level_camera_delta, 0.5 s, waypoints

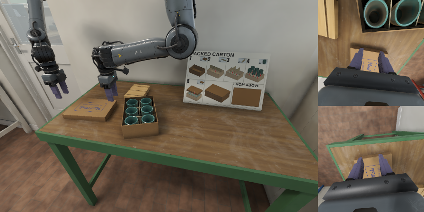R -529 379 682, -1 100 0, 14 0 99, 45. L -246 378 645, 0 100 0, -13 0 -99, 45. Base. Camera 484, -1 57 82, 100 2 0

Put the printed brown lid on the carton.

R503560498500499500500 L496559500 B500500500
